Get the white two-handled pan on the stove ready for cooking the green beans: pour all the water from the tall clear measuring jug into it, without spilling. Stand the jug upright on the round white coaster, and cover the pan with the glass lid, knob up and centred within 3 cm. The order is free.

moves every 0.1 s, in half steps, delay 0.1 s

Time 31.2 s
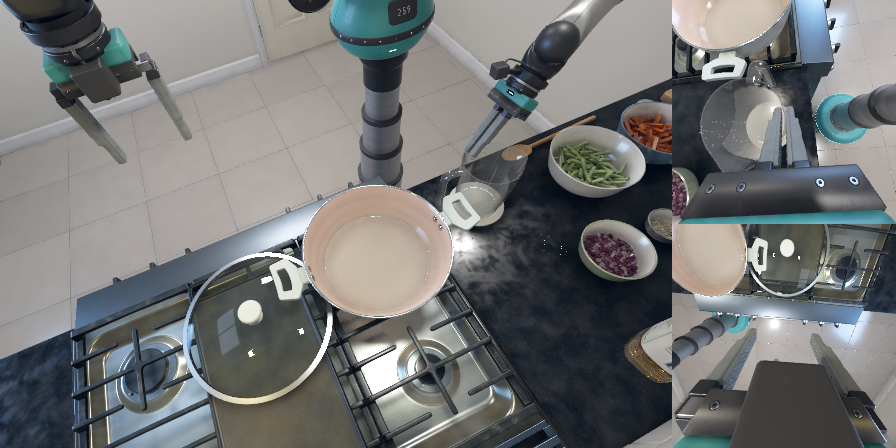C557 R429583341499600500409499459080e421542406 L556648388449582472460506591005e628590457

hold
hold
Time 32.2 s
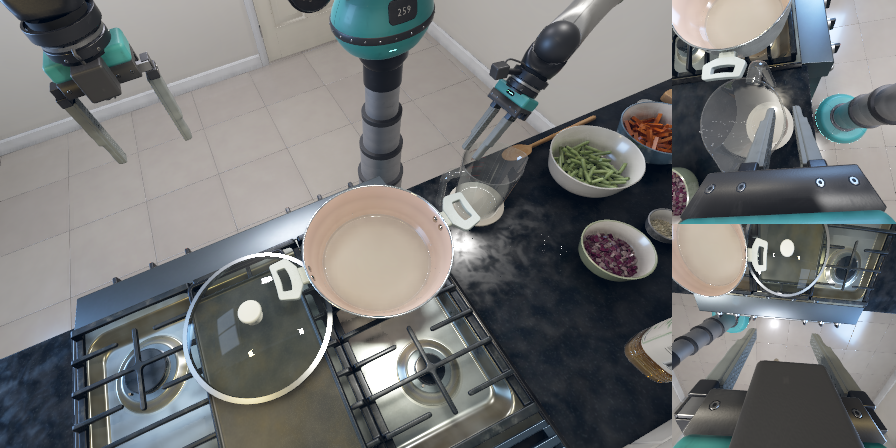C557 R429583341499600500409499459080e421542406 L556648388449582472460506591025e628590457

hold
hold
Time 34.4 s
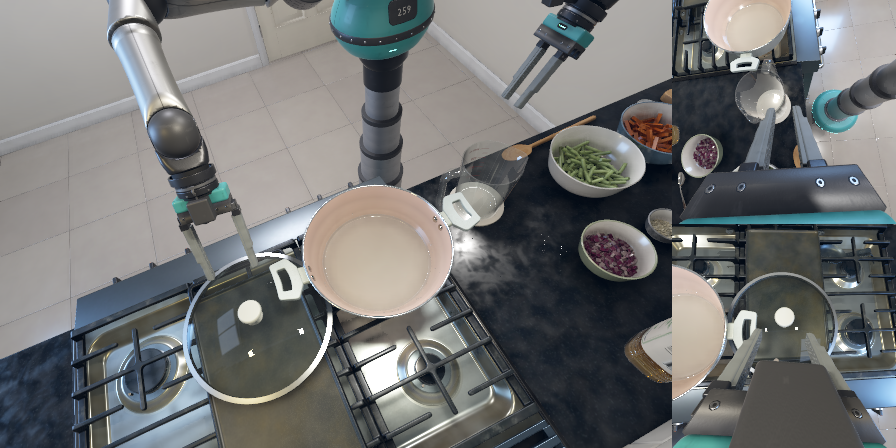C557 R441634317516583446404500472064e410566410 L572623396449582472460506591025e632579474

R504518486500500500503
R506532477 L500500500
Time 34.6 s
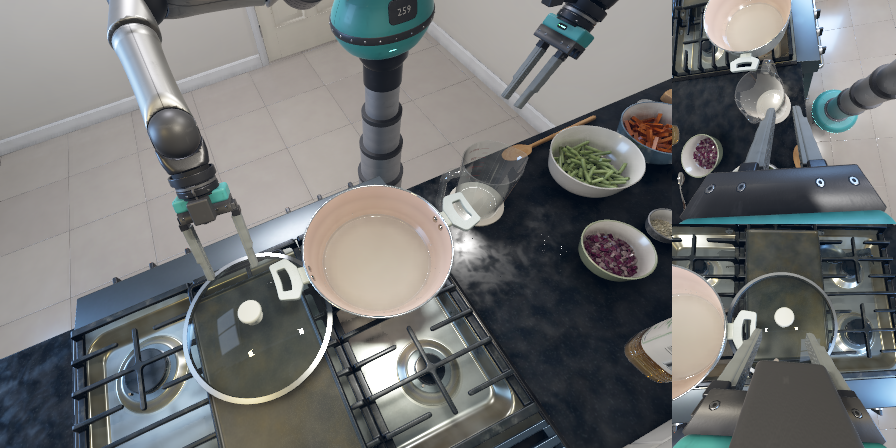C557 R442635316516583446404500472064e410568408 L572623397449582472460506591025e632579474

R507542467500500500495
R508548463
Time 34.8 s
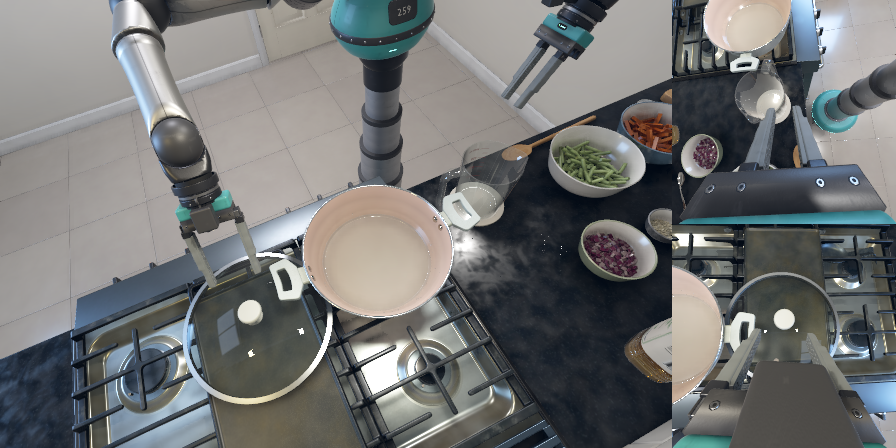C557 R442639313516583446404500472066e412574405 L572623397449582472460506591025e632579474

R510550461
R512548464
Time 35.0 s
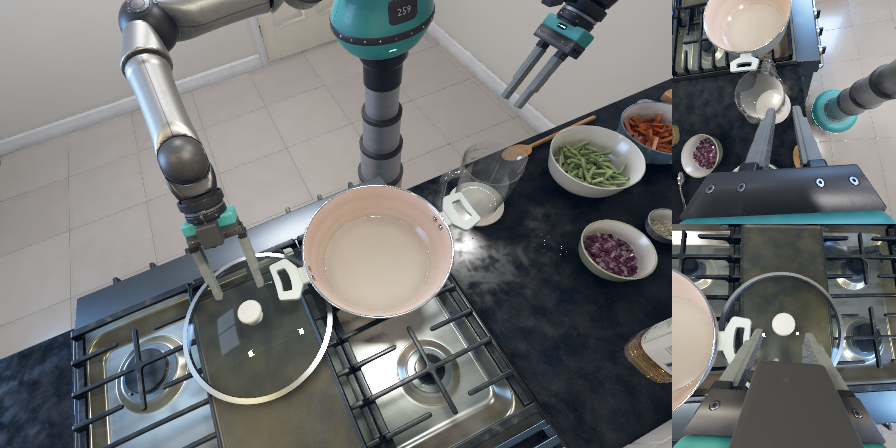C557 R443644309516583447404500472062e414580401 L572623397449582472460506591025e632579474

R509544467500500500495
R507540473
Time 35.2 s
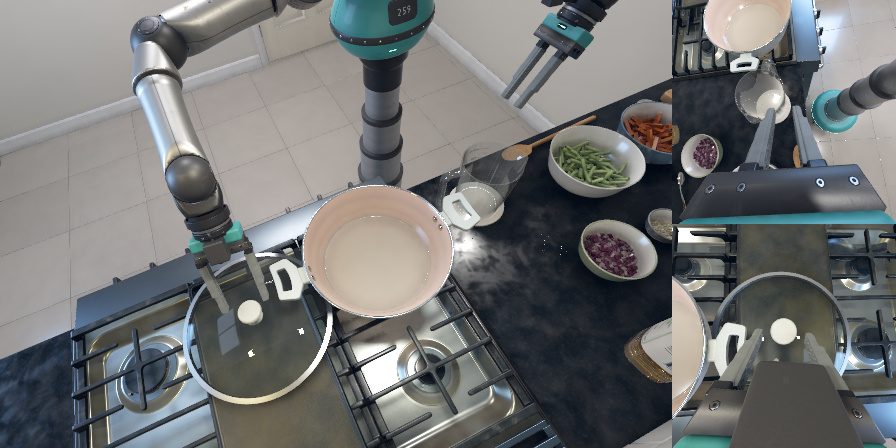C557 R444649305516583447404500472058e416586398 L572623397449582472460506591025e632579474

R508532477
R506520485
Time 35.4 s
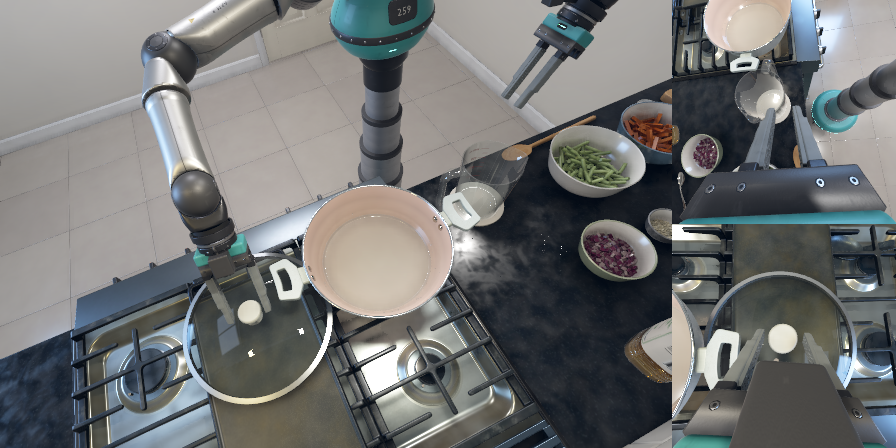C557 R445654302516583447404501472057e418590396 L572623397449582472460506591025e632579474

R502512492
hold
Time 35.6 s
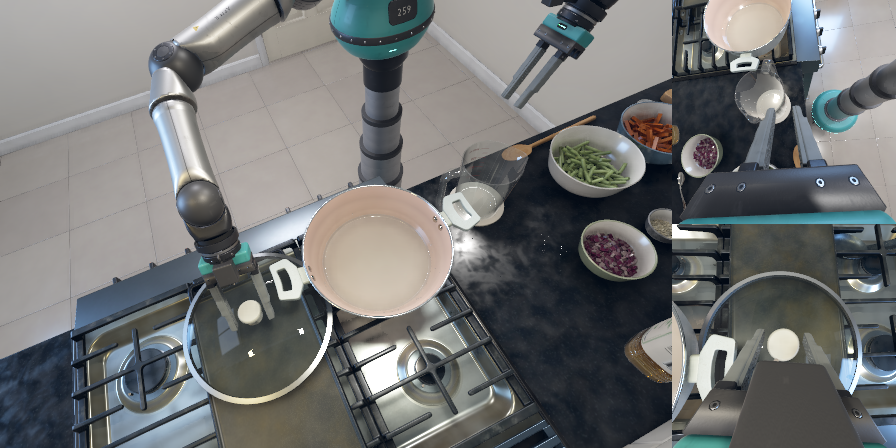C557 R445656300516583447404500472057e419591396 L572623397449582472460506591025e632579474

hold
R500500500500500500460
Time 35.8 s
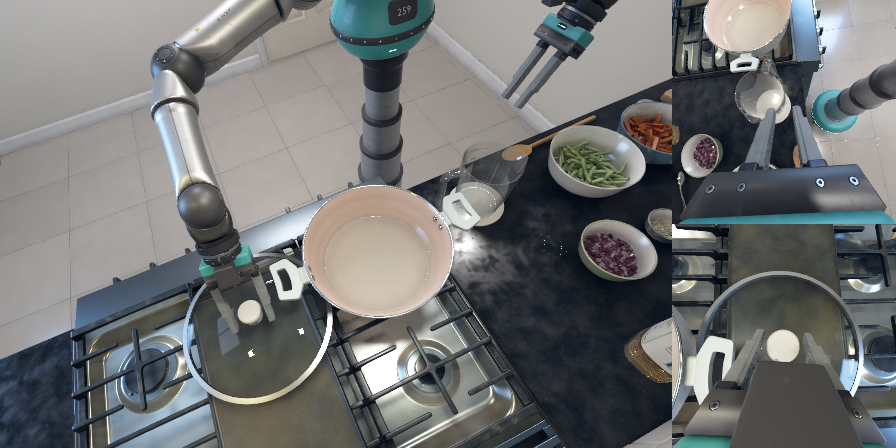C557 R445656300516583447404500472057e419591395 L572623397449582472460506591025e632579474

R500500500500500500460
R500500500500500500460
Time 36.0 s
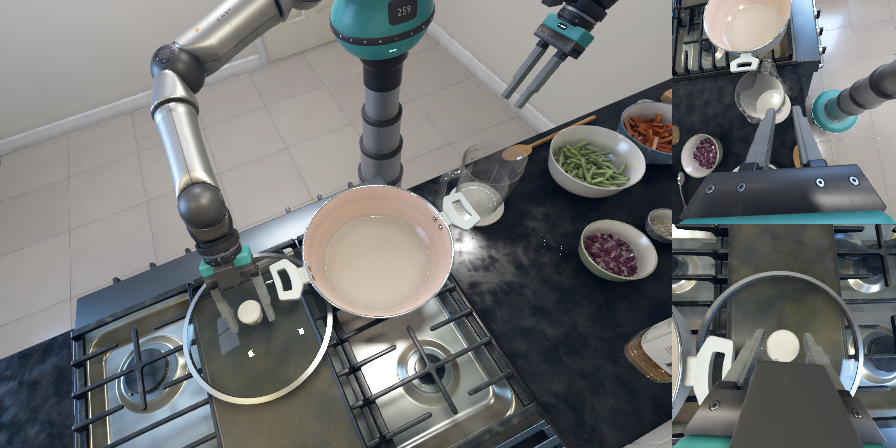C557 R445656300516583447404500472050e419591395 L572623397449582472460506591025e632579474

R500500500500500500460
R500500500499500502490
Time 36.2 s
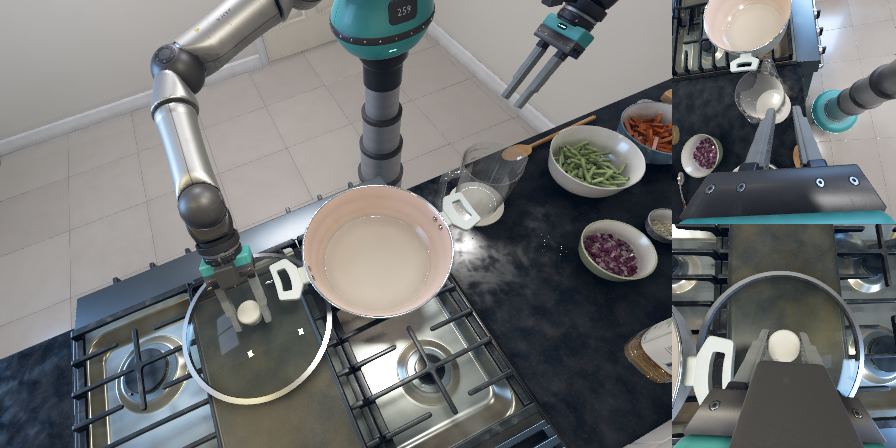C557 R445656300516583447404500472043e419591395 L572623397449582472460506591025e632579474

R500500500499500502490
R500500500500500500490
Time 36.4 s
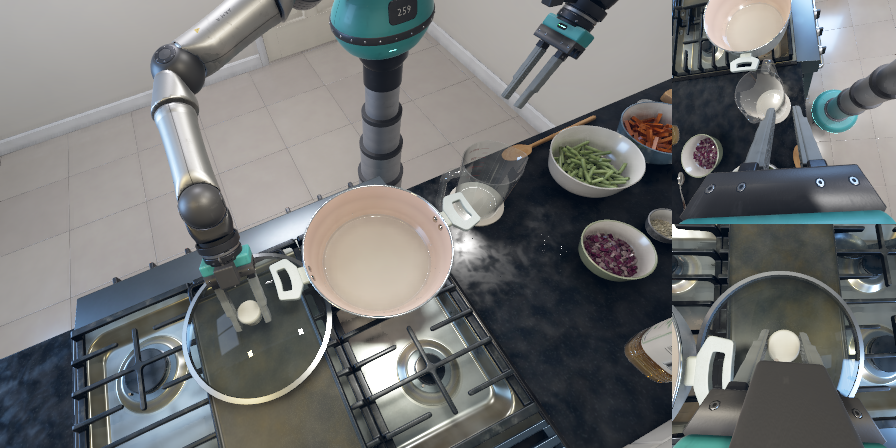C557 R445656300516583446404500472042e419591395 L572623397449582472460506591025e632579474

hold
hold
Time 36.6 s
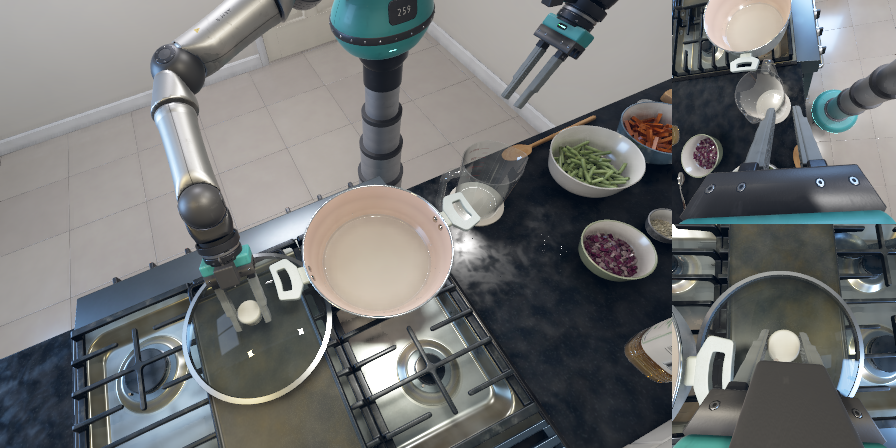C557 R445656300516583447404500472042e419591395 L572623397449582472460506591025e632579474

hold
hold
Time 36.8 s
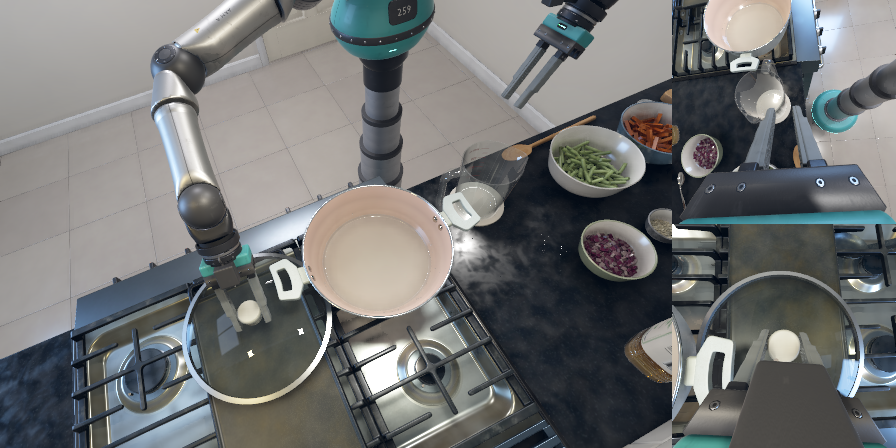C557 R445656300516583447404500472042e419591395 L572623397449582472460506591025e632579474

R498498499
R494496498
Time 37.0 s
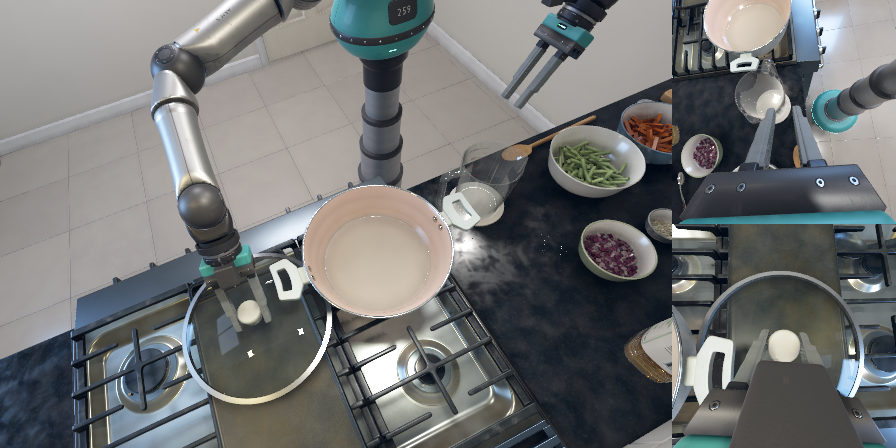C557 R445656300516583447404500472042e419591395 L572623397449582472460506591025e632579474

R485490496
R472484495
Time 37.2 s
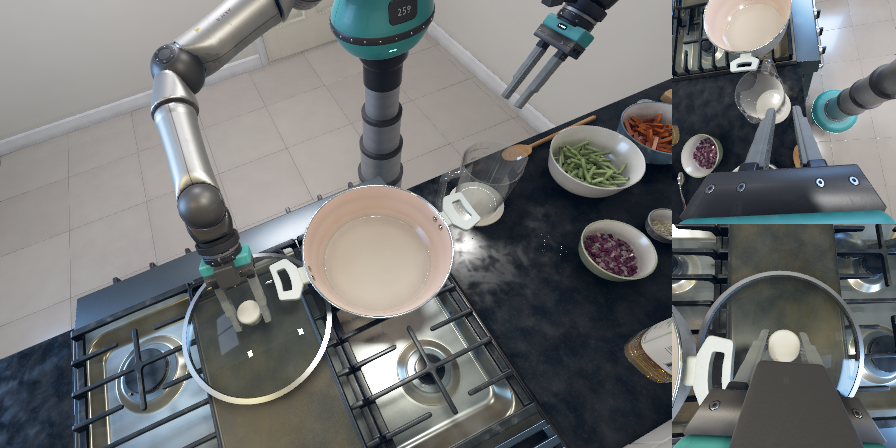C557 R445656300516583447404500472042e419591396 L572623397449582472460506591025e632579474

R456478493
R440476490
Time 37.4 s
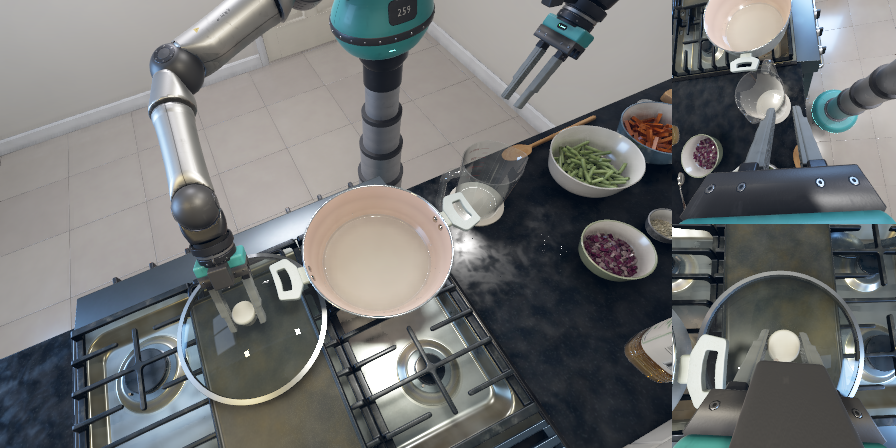C557 R441655300516583447404500472042e419590396 L572623396449582472460506591025e632579474

R428470489
R423464488
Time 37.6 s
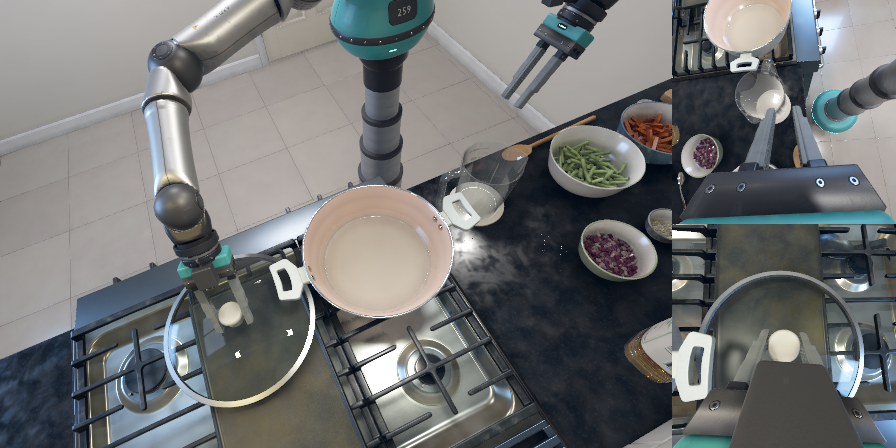C557 R434652299516583447404501471042e419589396 L572623396449582472460506591025e632579474

R428454489
R444446491
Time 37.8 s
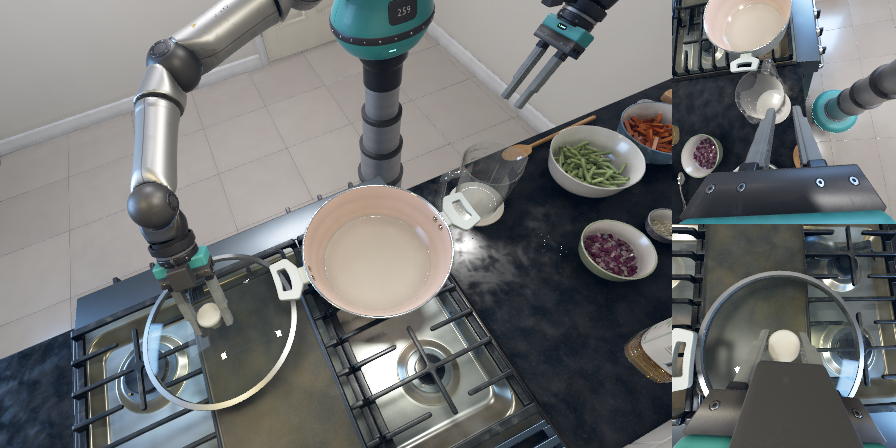C557 R425649297516583447404501471042e419589395 L572623396449582472460506591025e632579474

R472434497
R500430506
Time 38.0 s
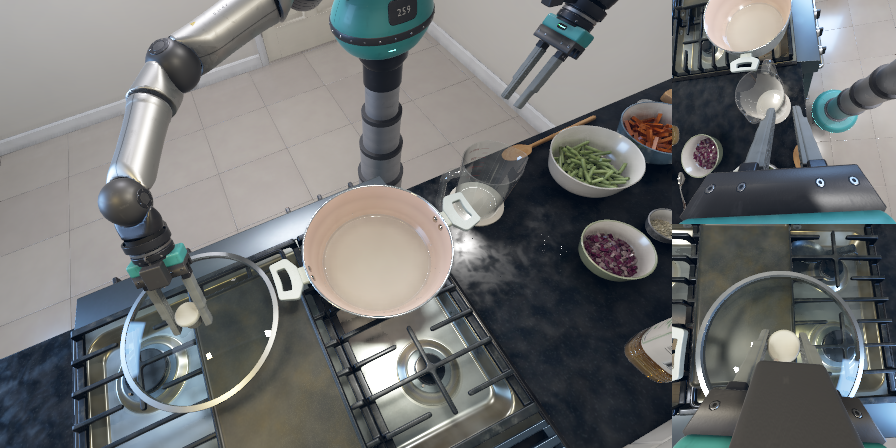C557 R420642296516583447404501472042e419587395 L572623396449582472460506591025e632579474

R533438517
R557454526
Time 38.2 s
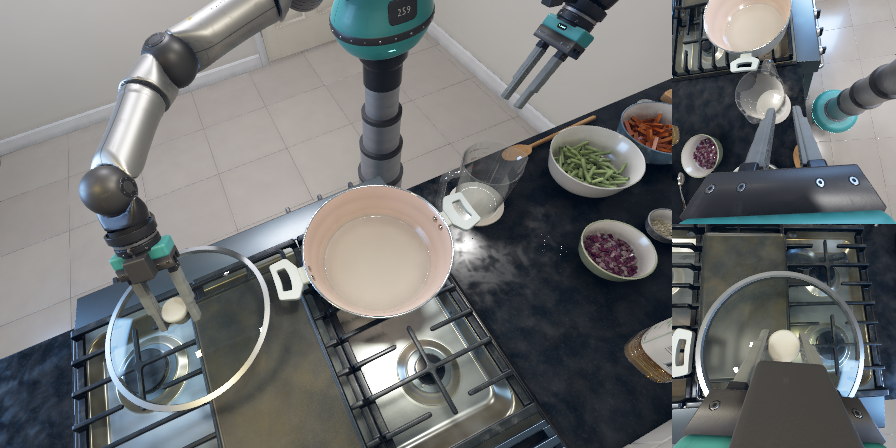C557 R421635297516583446404500472042e416583397 L572623396449582472460506591025e632579474

R578474535
R589484540
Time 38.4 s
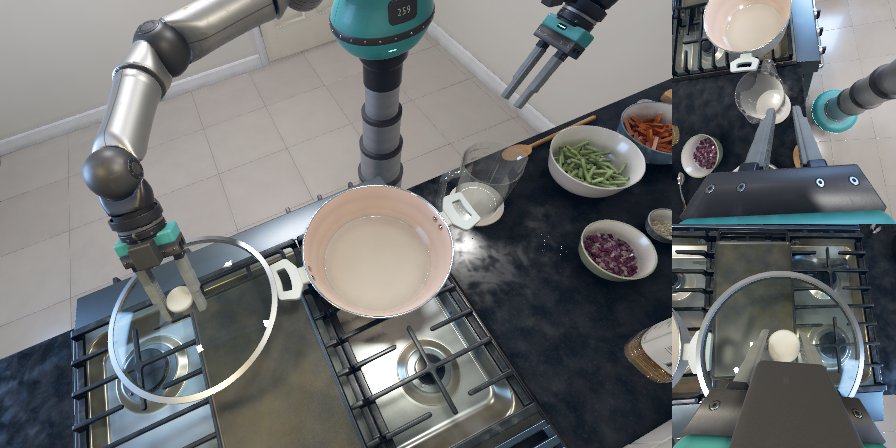C557 R429631300515583446404500472042e414579400 L572623396449582472460506591025e632579474

R594494544
R594496542
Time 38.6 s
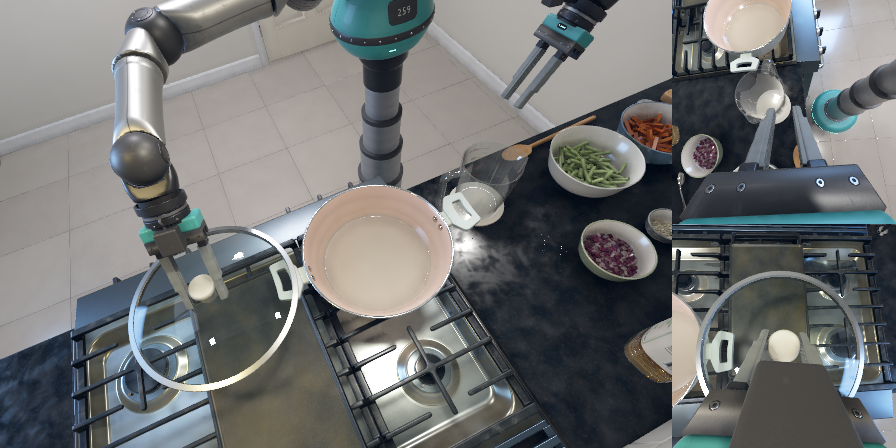C557 R439630305515583446404500472042e413577402 L572623396449582472460506591025e632579474

R595500540
R595500540
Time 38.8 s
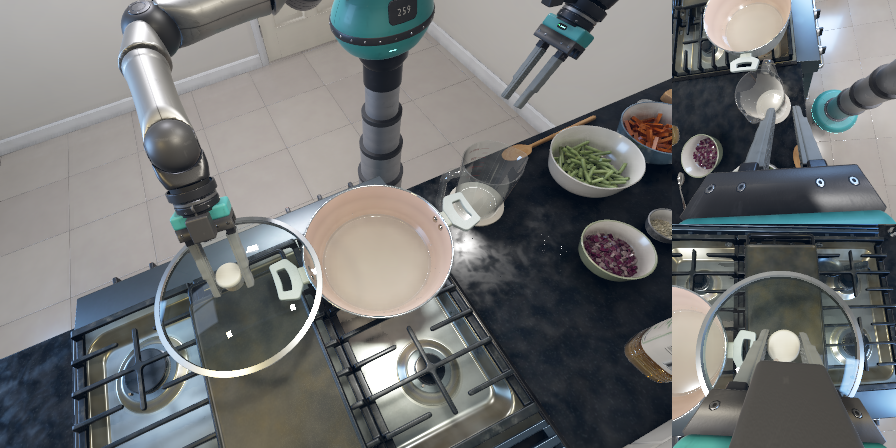C557 R449631309515583446404499472042e413577402 L572623396449582472460506591025e632579474

R596500542
R596498542
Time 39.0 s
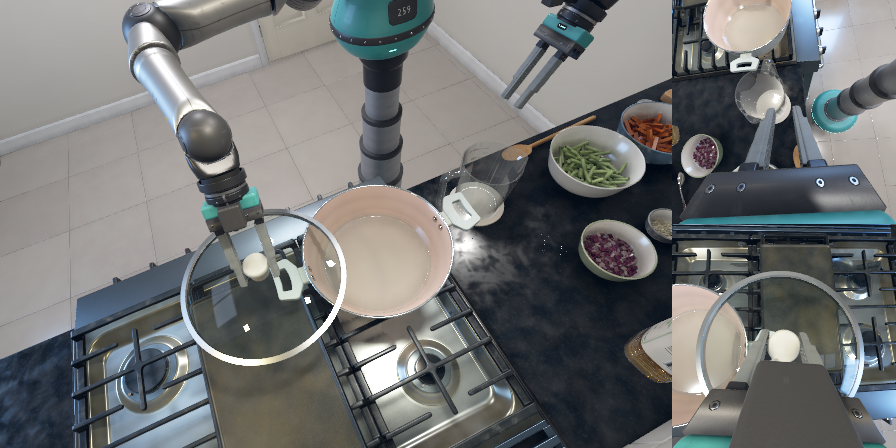C557 R460631314515583447404500472042e414579401 L572623396449582472460506591025e632579474

R596498542
R597500540498498499500
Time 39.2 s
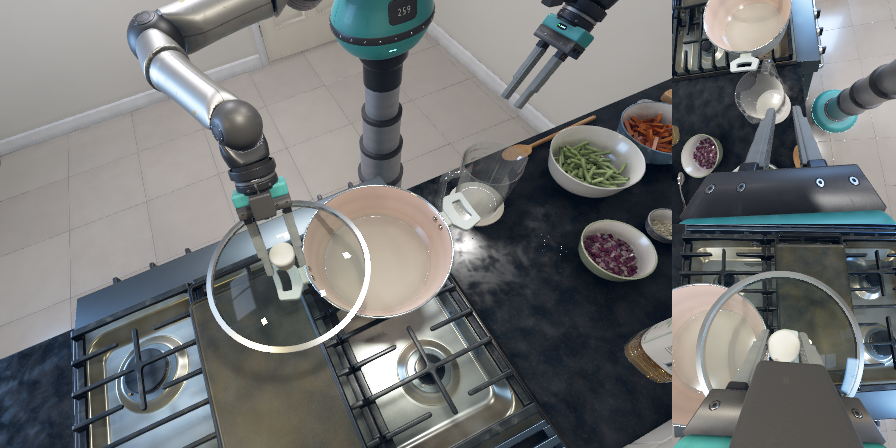C557 R470632318515583447404500472042e416583398 L572623397449582472460506591025e632579474

R597500540e532544465
R594500542e542544459
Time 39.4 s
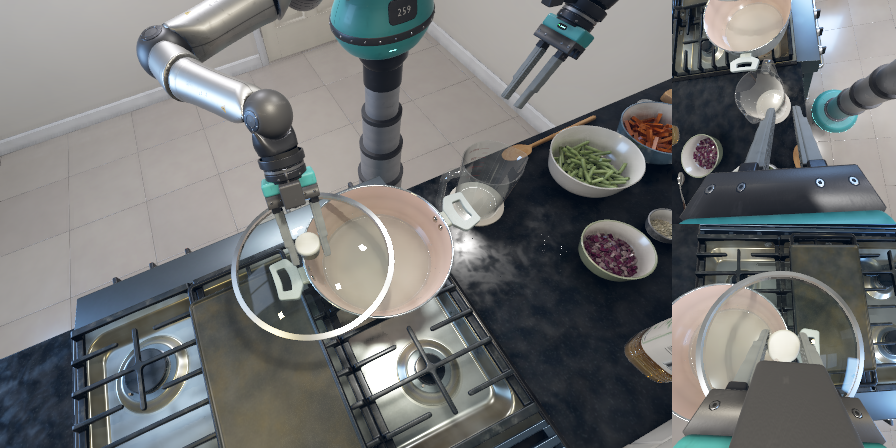C557 R481632322515583446404499472042e420588394 L572623396450582472460506591025e632579474

R591502541e548546459
R583506537e551544462
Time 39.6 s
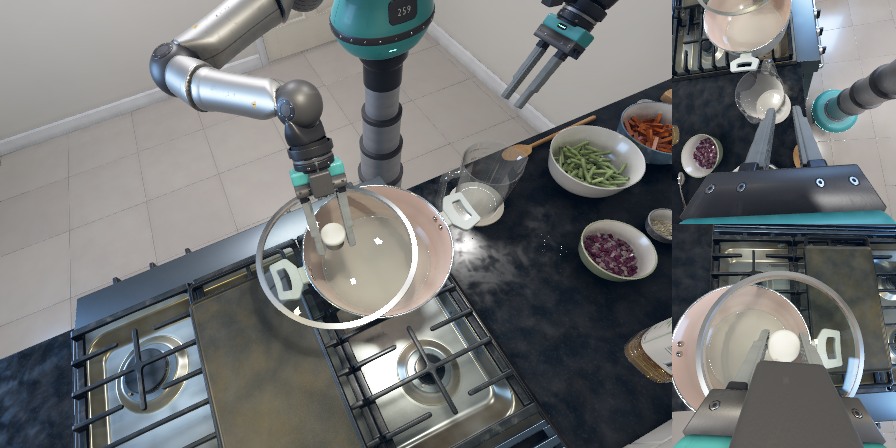C557 R491633327515583446404499472042e425594390 L572623397450582472460506591025e632579474

R565508528
R546510521
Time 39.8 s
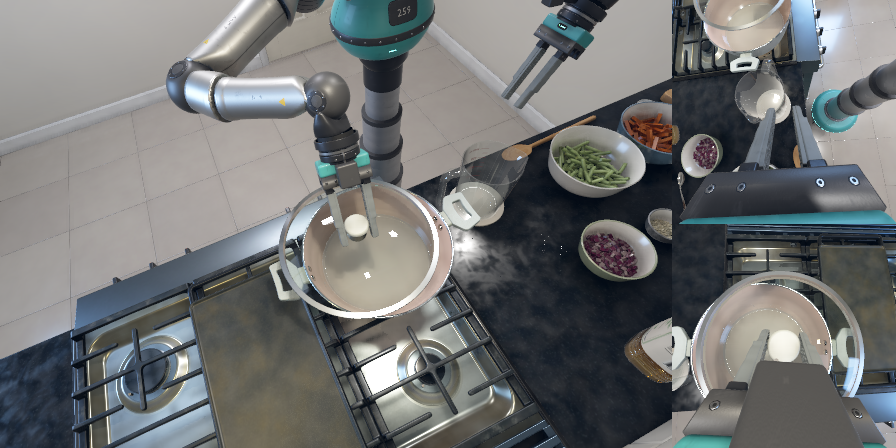C557 R499634330515583446404499472042e430598386 L572623396449582472460506591025e632579474

R524512512
R509508506
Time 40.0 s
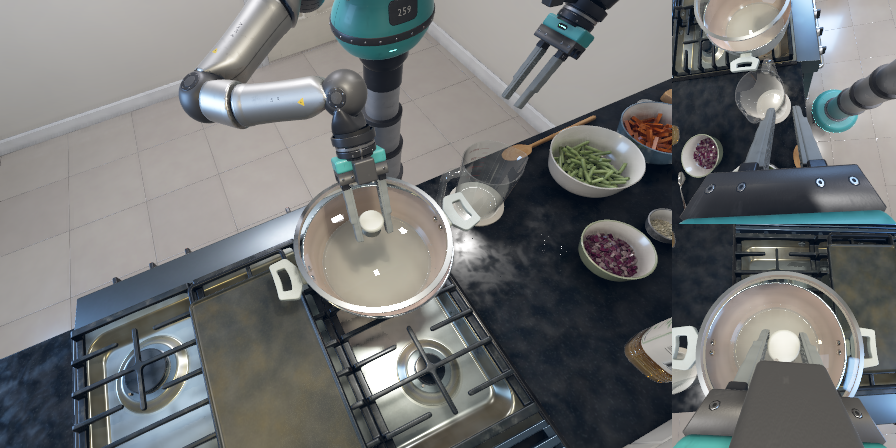C557 R504635332516583446404500472042e432600385 L572623396449582472460506591025e632579474

hold
R499498502
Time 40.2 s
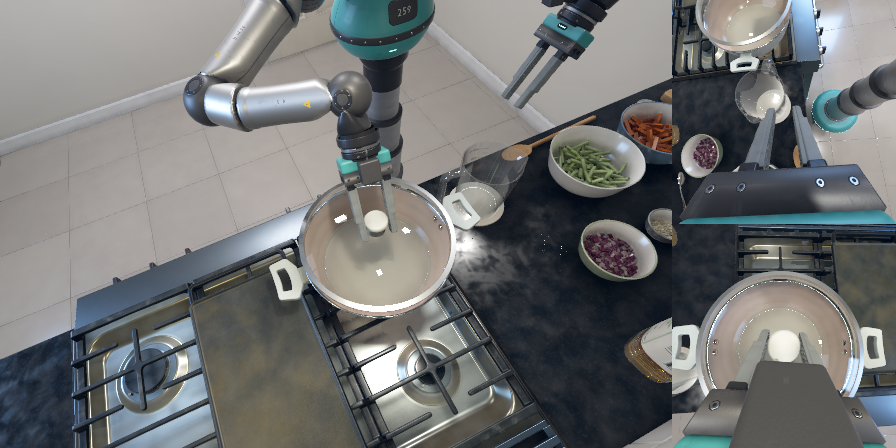C557 R504637332516583446404500472042e432600385 L572623396449582472460506591025e632579474

hold
hold
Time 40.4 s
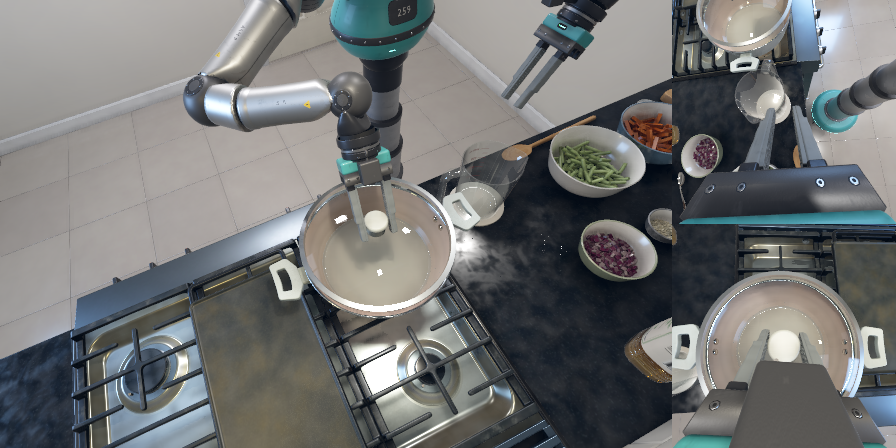C557 R504637332516583446404500472042e432600385 L572623396449582472460506591025e632579474

R500502500
R500508500
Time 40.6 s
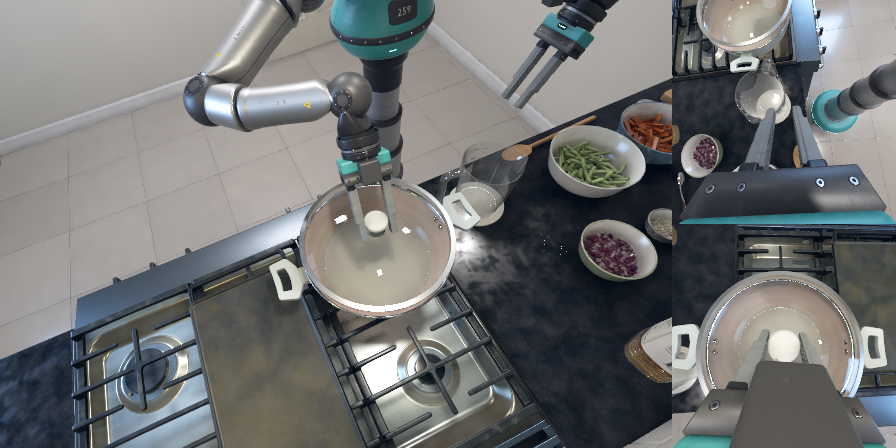C557 R504637332516583446404500472042e432600385 L572623396449582472460506591025e632579474

R499510502
R499510502
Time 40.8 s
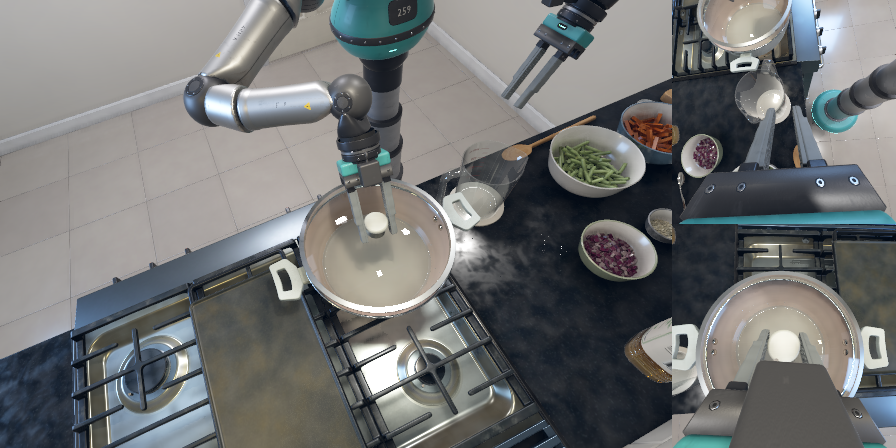C557 R504638332516583446404500472042e432601386 L572623396449582472460506591025e632579474

R498510501
R499508502
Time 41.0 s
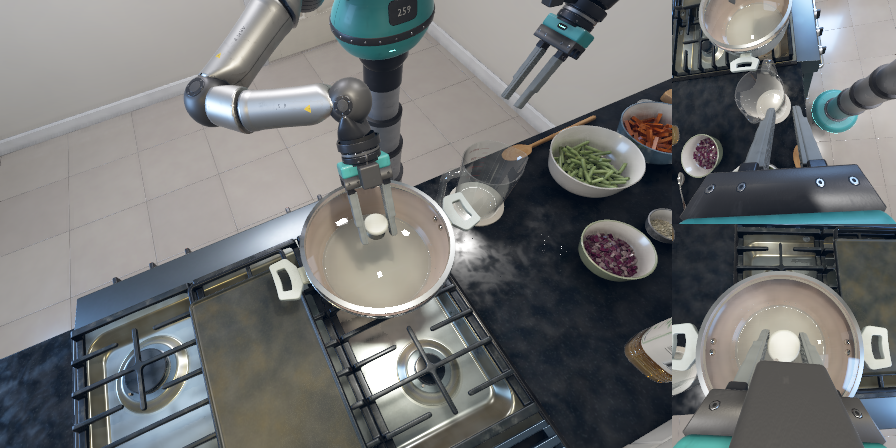C557 R504640332516583446404500472042e432601386 L572623397449582472460506591025e632579474

R499506502
R502506501
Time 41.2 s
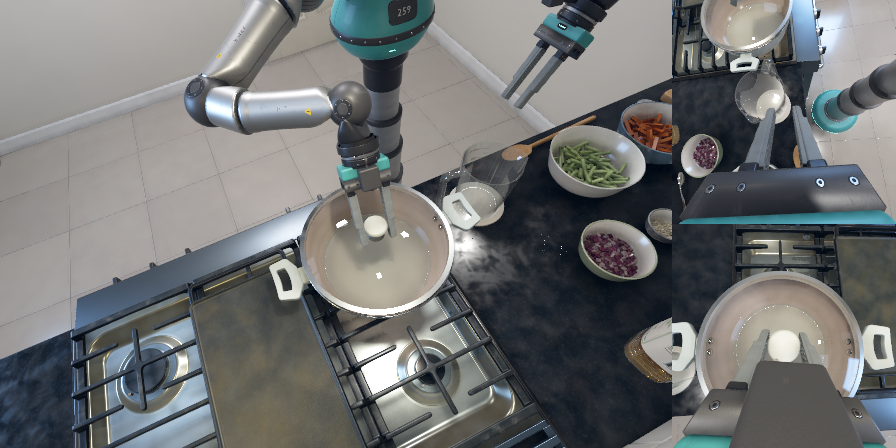C557 R504641332516583446404500472042e432602386 L572623396449582472460506591025e632579474

R500504500
R499502502
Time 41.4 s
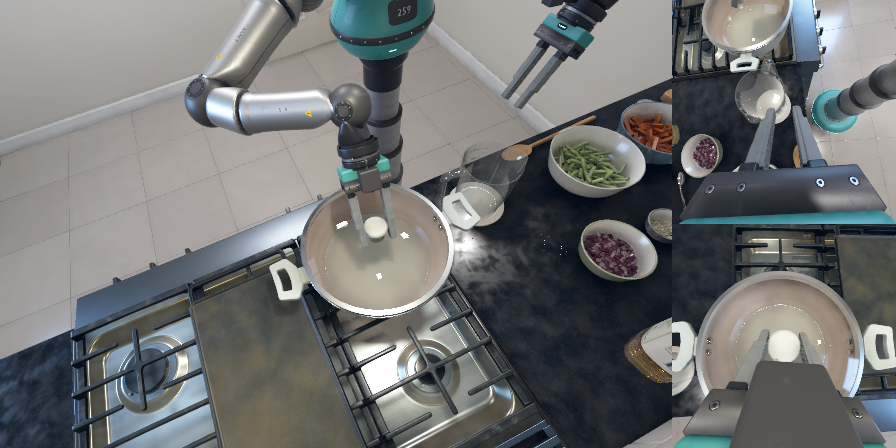C557 R504642332516583446404500472042e432602386 L572623396449582472460506591025e632579474

hold
hold
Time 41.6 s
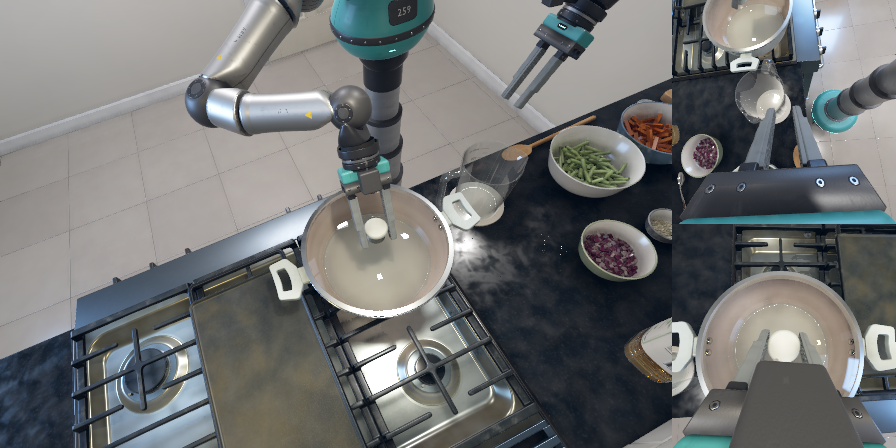C557 R504642332516583446404500472042e432602387 L572623396449582472460506591025e632579474

R499500502
R499502502
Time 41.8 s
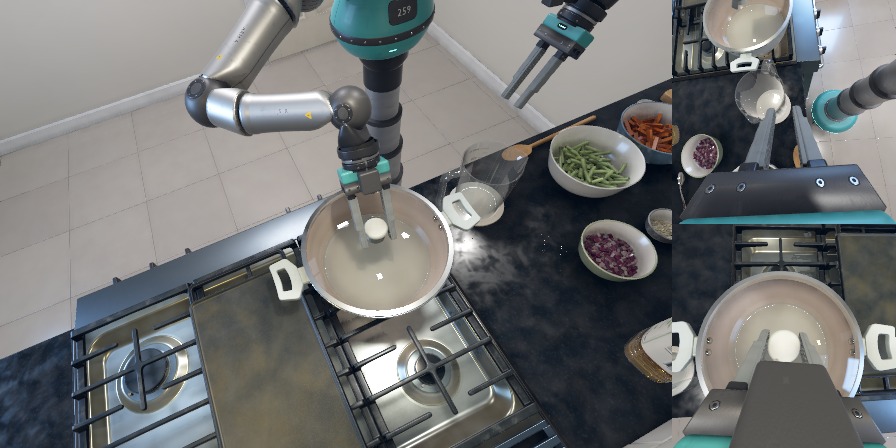C557 R504642332516583446404500472042e432602387 L572623396449582472460506591025e632579474

hold
hold
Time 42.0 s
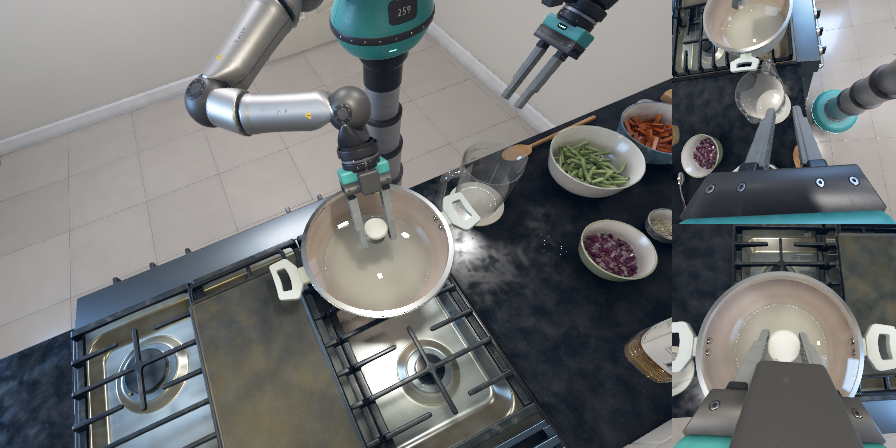C557 R504642332516583446404501472042e432602387 L572623397449582472460506591025e632579474

R499496502500500500500
hold
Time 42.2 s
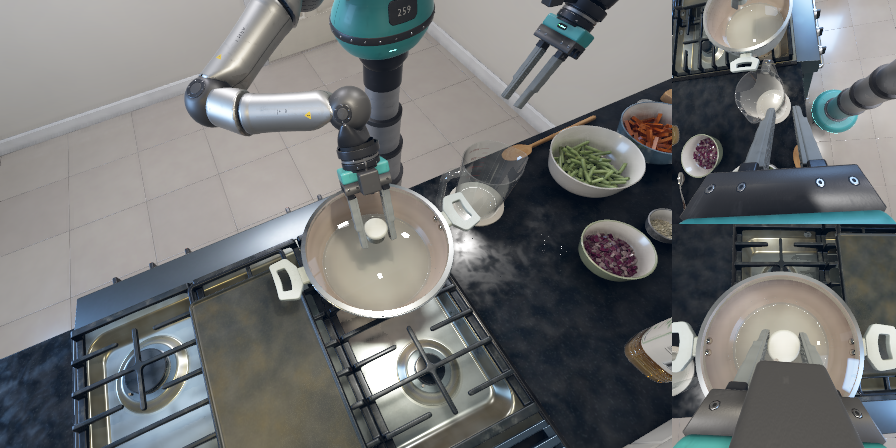C557 R504642332516583446404501472042e432602387 L572623396449582472460506591025e632579474

hold
hold
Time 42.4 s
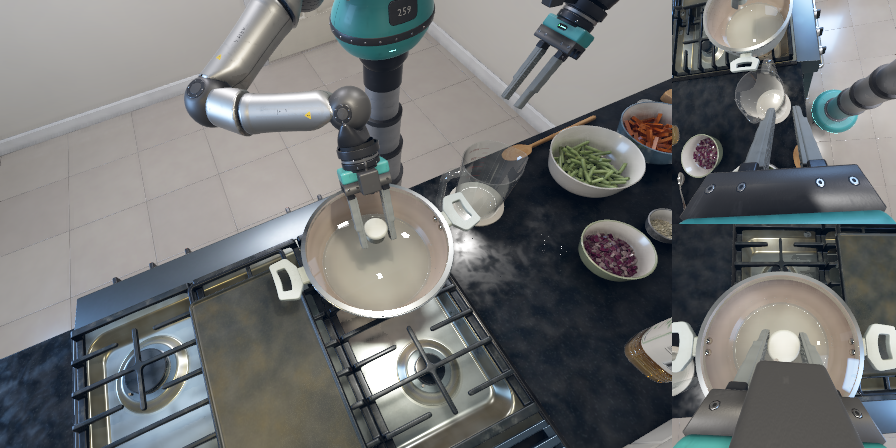C557 R504642332516583446404501472042e432602387 L572623396449582472460506591025e632579474

hold
hold
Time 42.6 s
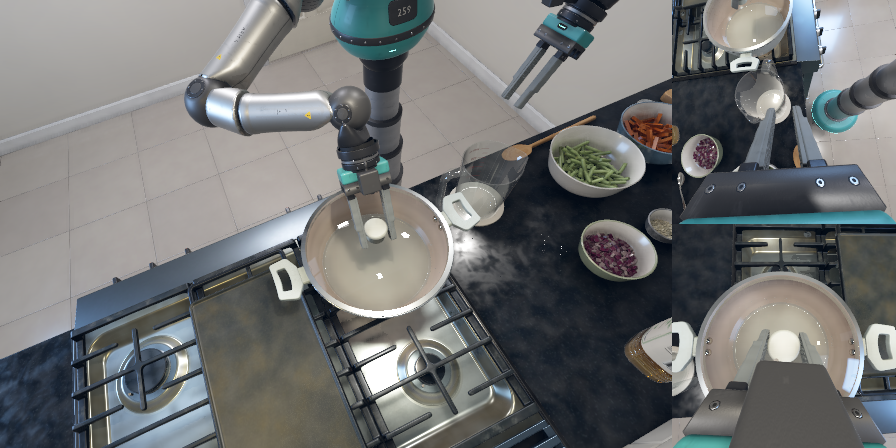C557 R504642332516583446404501472042e432602387 L572623396449582472460506591025e632579474

hold
hold
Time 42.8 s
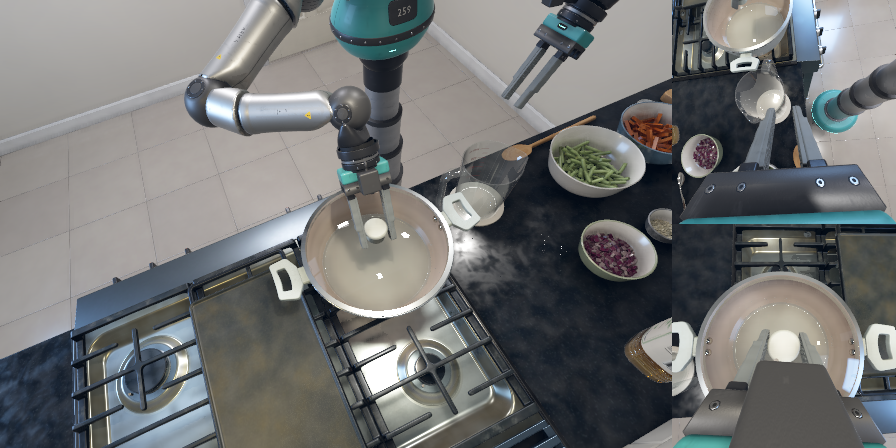C557 R504642332516583446404501472042e432602387 L572623396449582472460506591025e632579474

R499500502500500500514
R499500502500500500511
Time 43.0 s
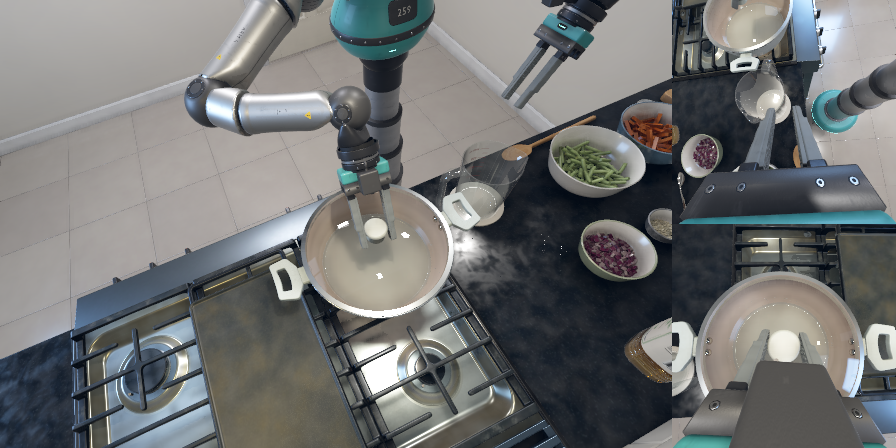C557 R504642332516583446404501472044e432602387 L572623396449582472460506591025e632579474

hold
hold
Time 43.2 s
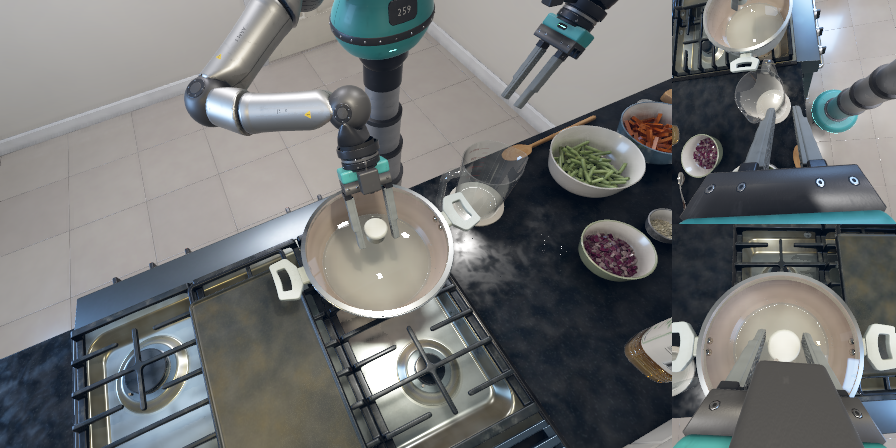C557 R504642332516583446404501472053e432602387 L572623397449582472460506591025e632579474

R500498500500500500508
R499490504499500502500
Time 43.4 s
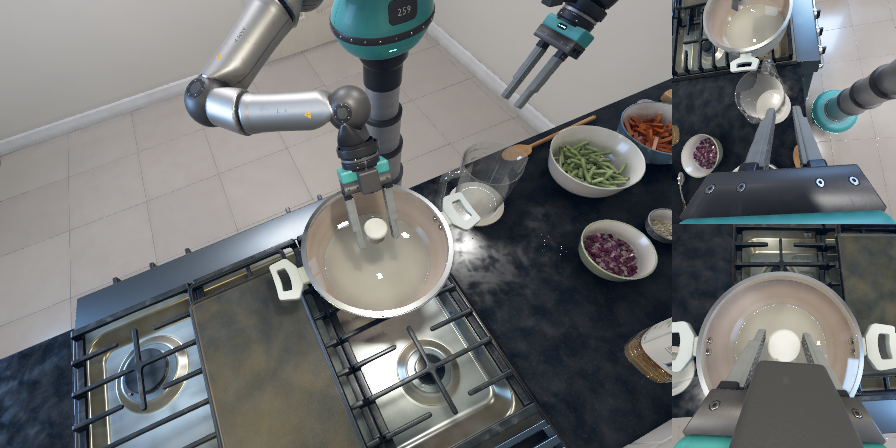C557 R504642332516583446404501472054e432602387 L572623397449582472460506591025e632579474

R497474510499500502511
R493450519
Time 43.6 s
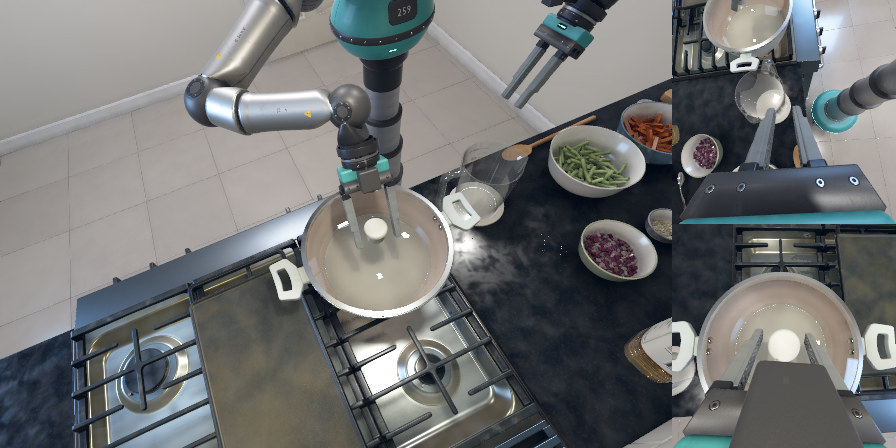C557 R504641333516583446404500472066e432601386 L572623397449582472460506591025e632579474

R491428527500500500507
R490416530
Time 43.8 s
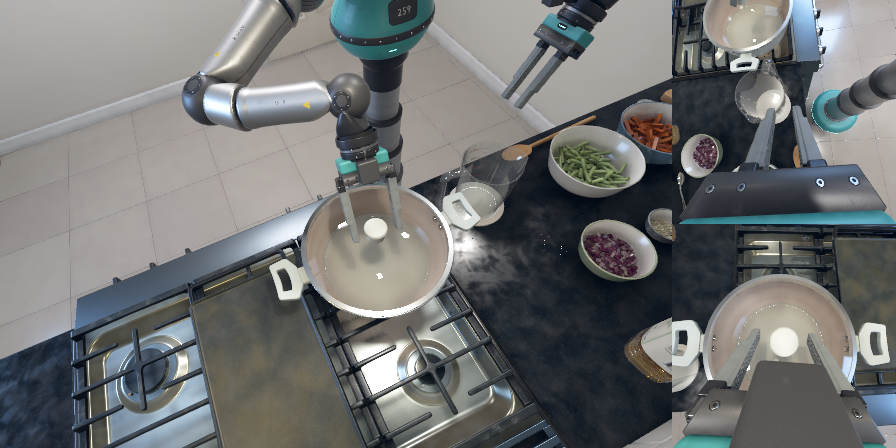C557 R503634335516583446404500472074e431598386 L572623397449582472460506591025e632579474

R490418530502500501503
R494438523
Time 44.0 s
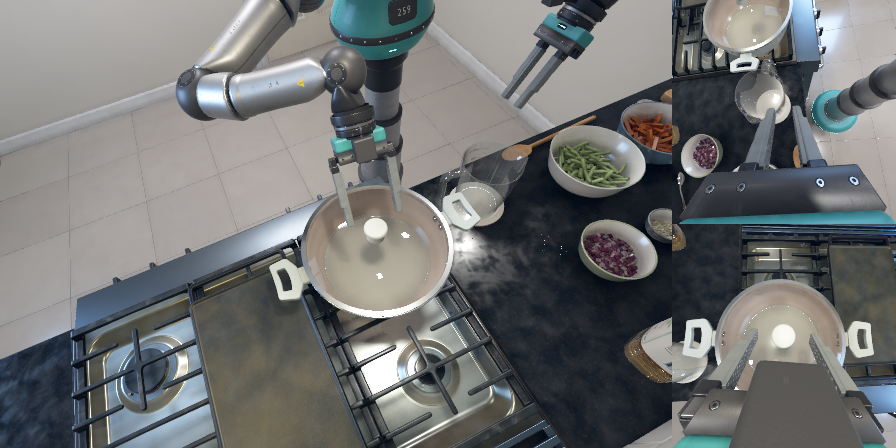C557 R502625339516583446404500472079e430595385 L572623397449582472460506591025e632579474

R496460514
R498482506500500500500
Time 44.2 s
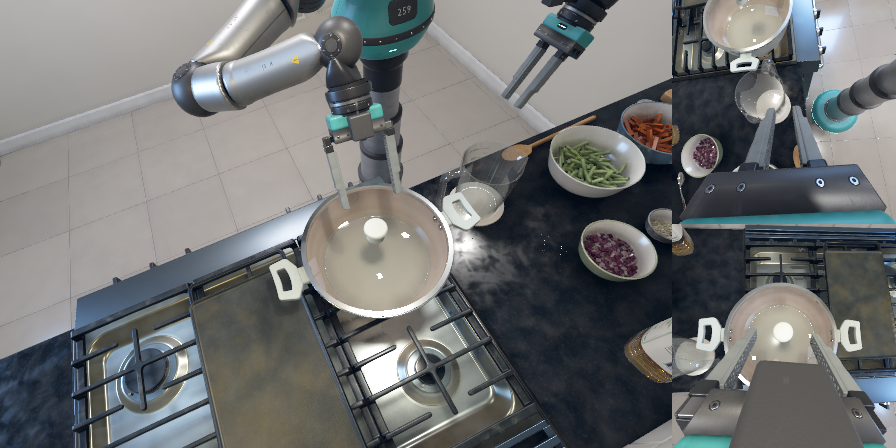C557 R501619341516583446404500472080e430593384 L572623397449582472460506591025e632579474

hold
R500500500
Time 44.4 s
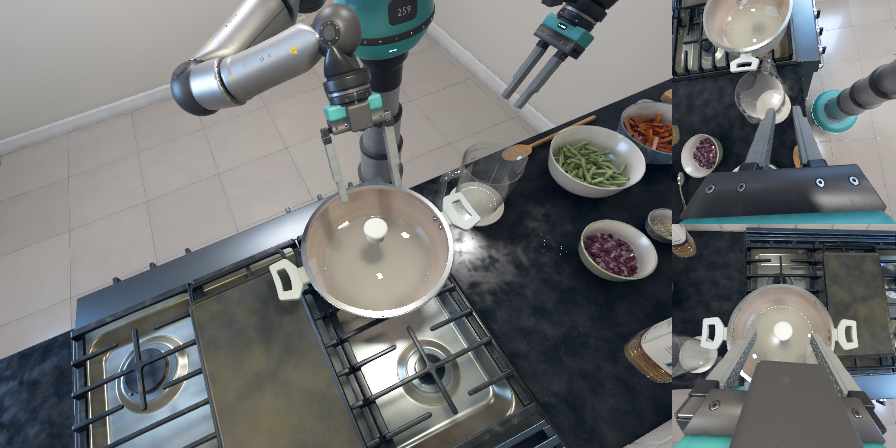C557 R501617342516583446404500472080e430593384 L572623397449582472460506591025e632579474

hold
hold
